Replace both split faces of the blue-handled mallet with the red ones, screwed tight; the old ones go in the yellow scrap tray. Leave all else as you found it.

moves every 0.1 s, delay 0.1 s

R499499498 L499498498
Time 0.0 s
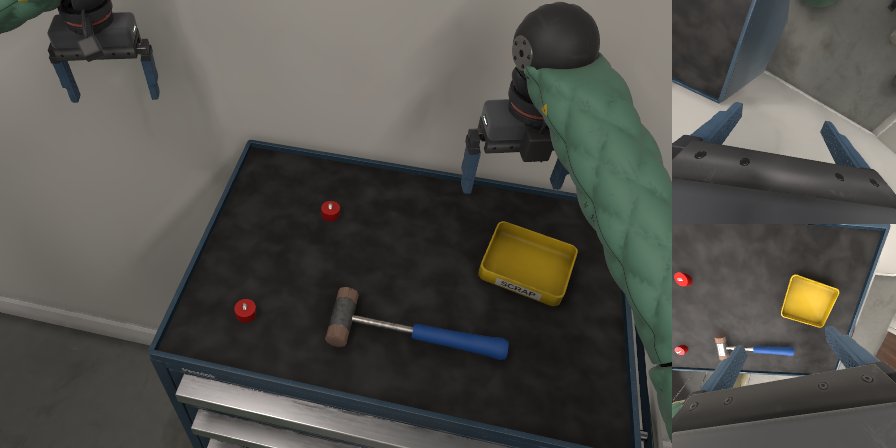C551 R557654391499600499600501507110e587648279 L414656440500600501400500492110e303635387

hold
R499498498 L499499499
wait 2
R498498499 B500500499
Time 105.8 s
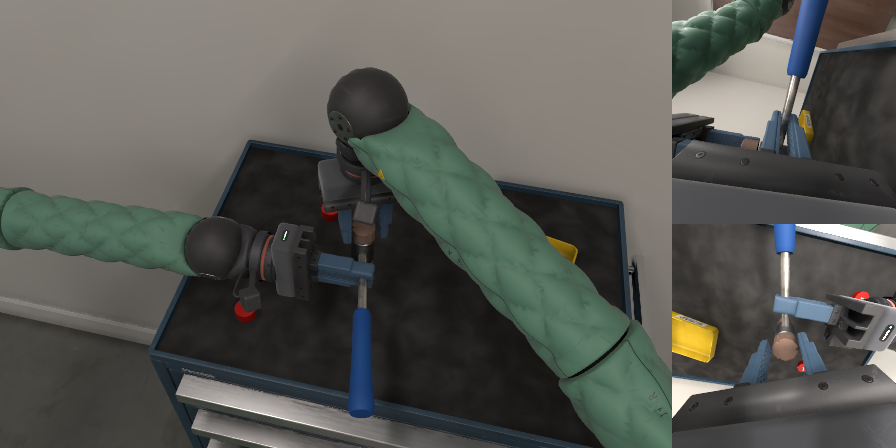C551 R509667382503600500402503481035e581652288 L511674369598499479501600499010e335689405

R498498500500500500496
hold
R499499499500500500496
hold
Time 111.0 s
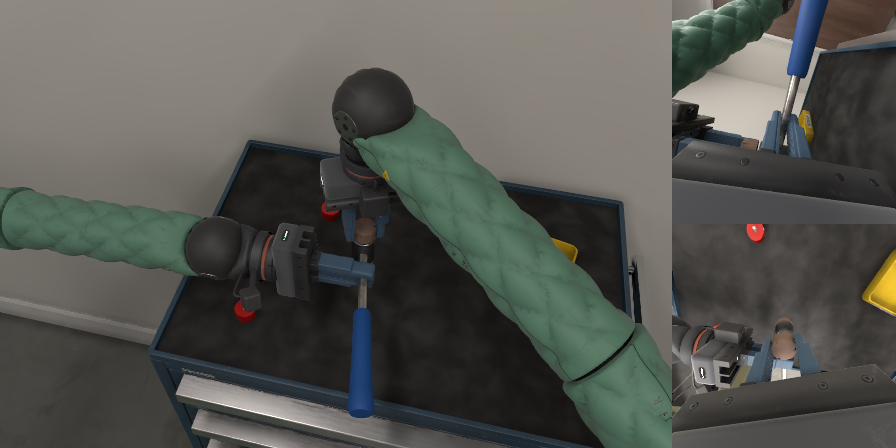C551 R509666380498600501598502519030e582651286 L511674369598499479501600499010e335689406

R499496499
Re500493501
R499499499e498503504 L498498499
hold
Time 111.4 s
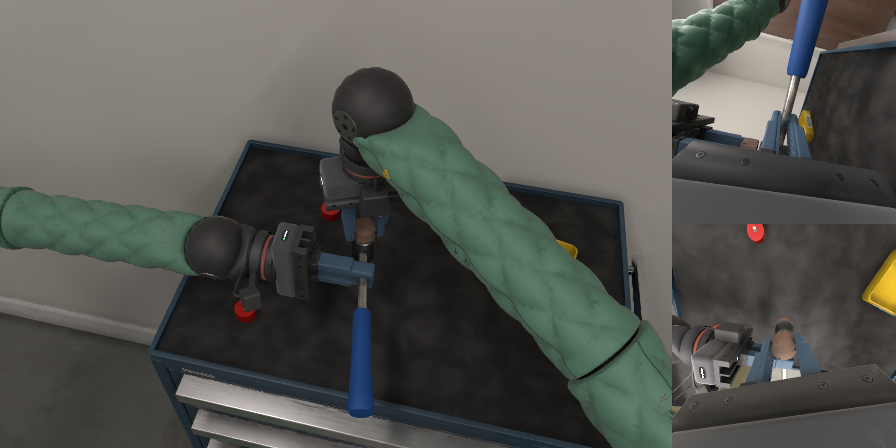C551 R509666380498600501598501519030e582649285 L511674369598499479501600499010e335688406

hold
hold
hold
hold
hold
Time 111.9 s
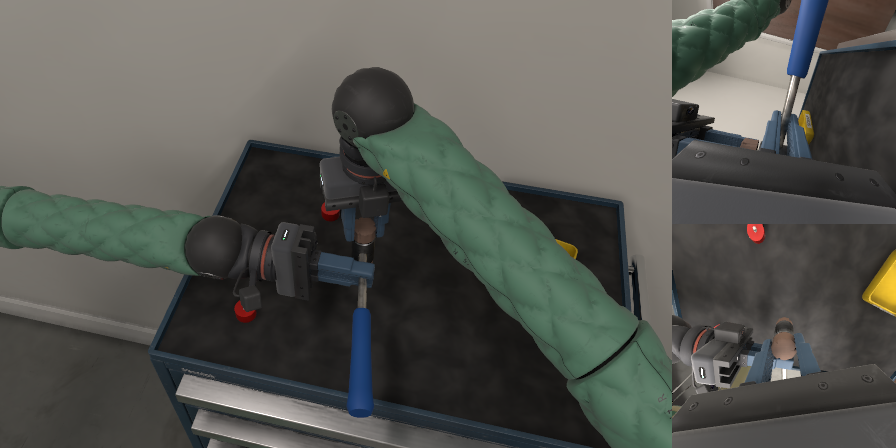C551 R508666380498600501598502519030e582650286 L511674369598499479501600499010e335688406

hold
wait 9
R498498499500500500517
hold
hold
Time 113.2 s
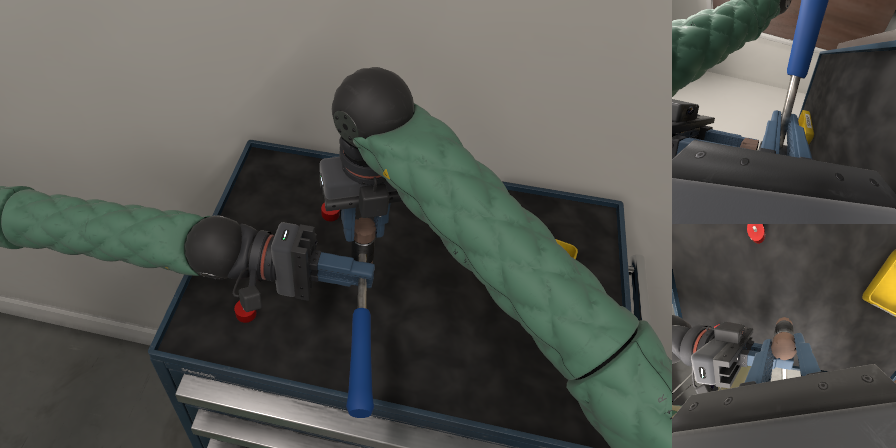C551 R508666380498600501598502519044e582650286 L511674369598499479500600499010e335688406

hold
hold
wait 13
R499498499500500499500e499496503
hold
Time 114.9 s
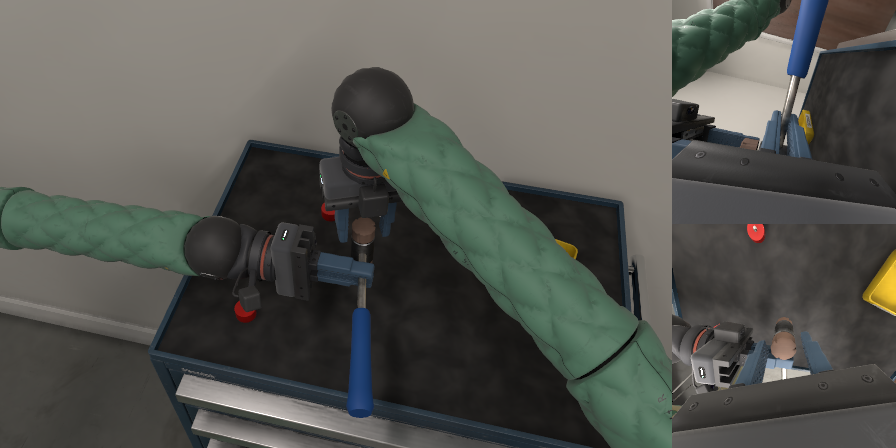C551 R508666380498600501598502519047e582649286 L511674369598499479501600499010e335689406

R499498499499500499500e500492502
R499499499499500499500
Re499493503
R498499499
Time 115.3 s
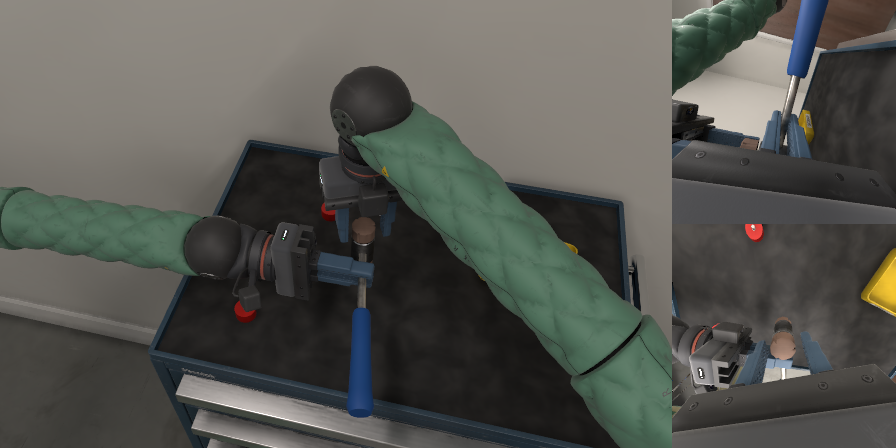C551 R509666380500600500598500519047e583646285 L511674369598499479501600499010e335689406

hold
hold
hold
R498498499500507499500
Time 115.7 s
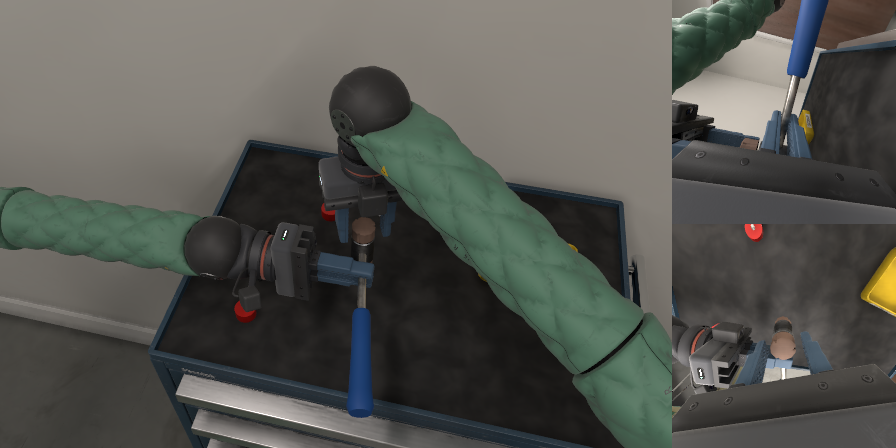C551 R509666380500600500598500519047e583645285 L511674369598499479501600499010e335689406

R498498499500519499500
R498498499501529500500
R499499499501533500500
R499499499500533500500
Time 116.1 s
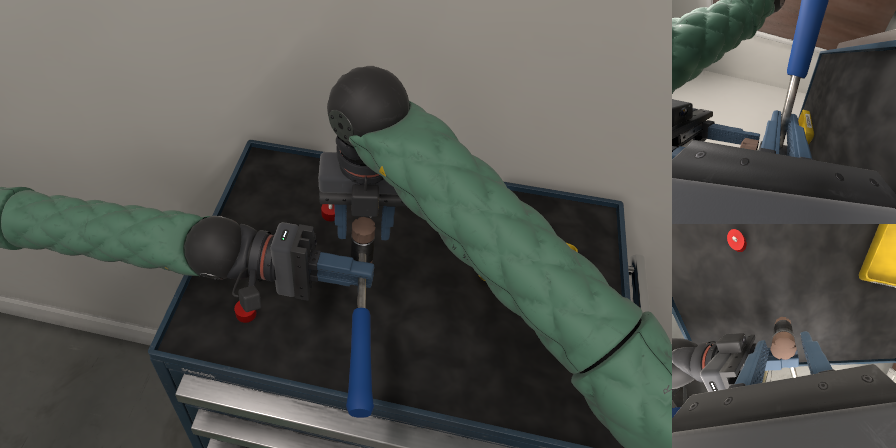C551 R508666380500600500599500484047e583645285 L511674369598499479501600499010e335689406

R498498499500533500500
R498498500501533500500
R498498499501532500500
R499498499500532500500
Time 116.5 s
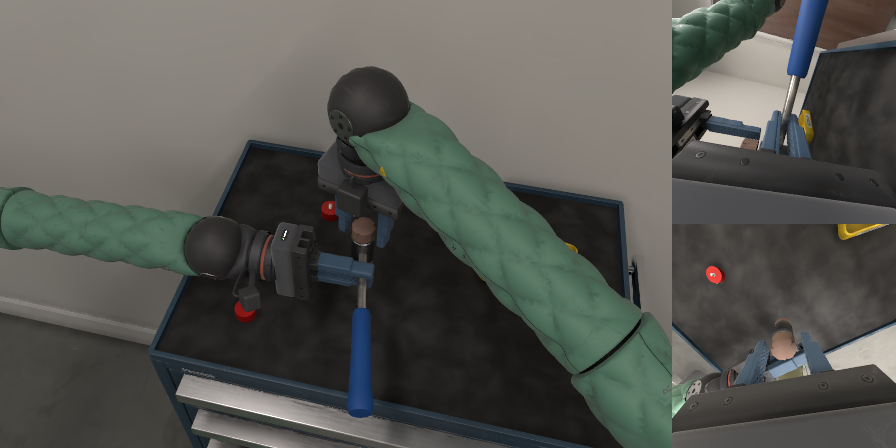C551 R508666380500600501581500442047e583645286 L511674369598499479501600499010e335689406

R499498499500533500500
R498498499501532500500
R498498499501533500500
R498498499501533500500
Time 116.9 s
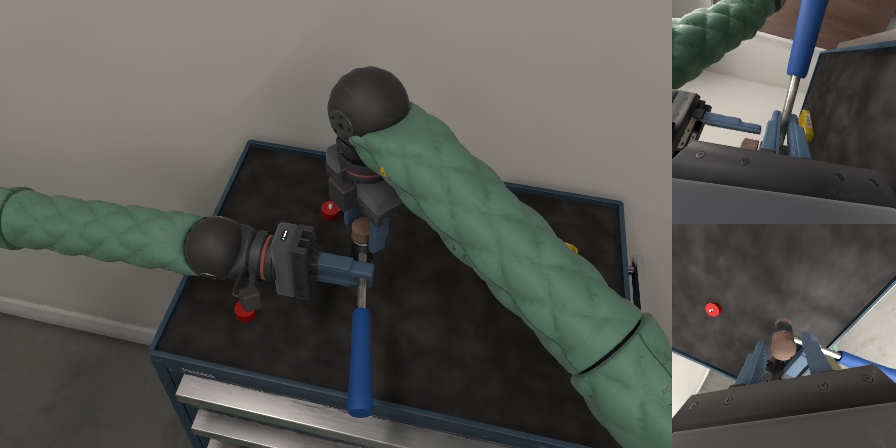C551 R507666380501600501546501411047e583645286 L511674369598499479501600499010e335689406

R498498499500532500500
R498498499500532500500
R499498500501532500500
R499498500501533500500
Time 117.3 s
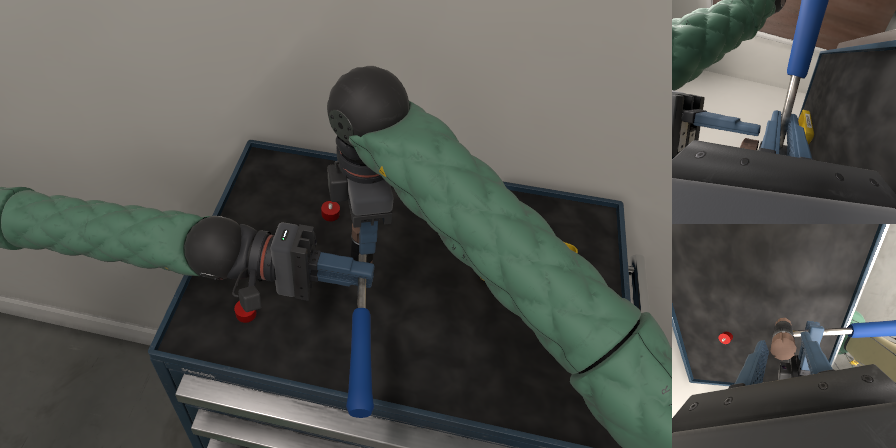C551 R507666381501600501502501400047e582646286 L511674369598499479501600499010e335689406

R499498499501533500500
R498498499500532500500
R498499499500532500500
R498499499501533500500
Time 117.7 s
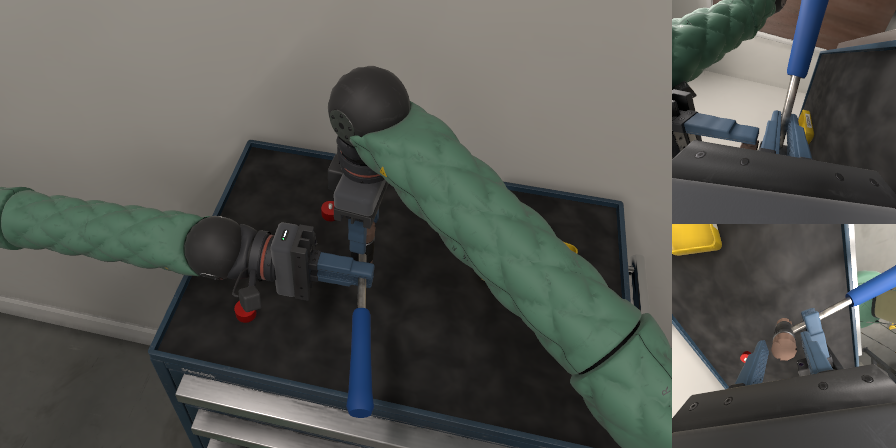C551 R507666382501600501457501410047e582646286 L511674369598499479501600499010e335689406

R498498499501532500500
R498498499501533500500
R498498500500532500500
R499499500500533500500
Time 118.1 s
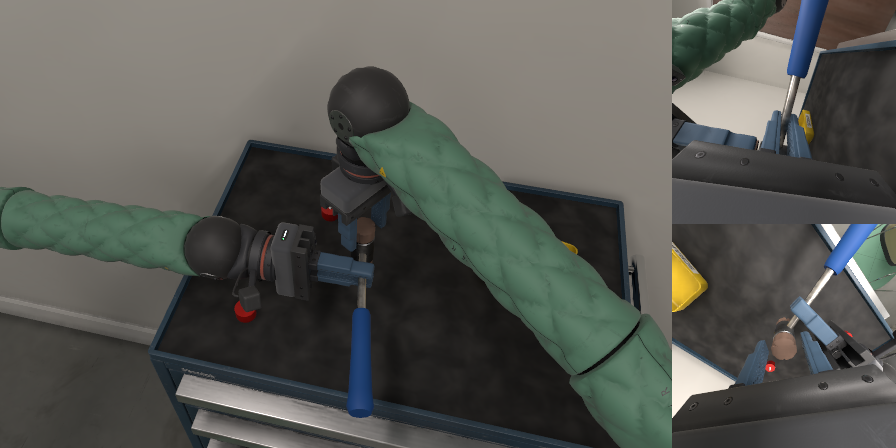C551 R508666382502600501421502439047e582646286 L511674369598499479501600499010e335689406

R499498499500532500500
R499498499501532500500
R498498499501525500500
R498499499500514500500
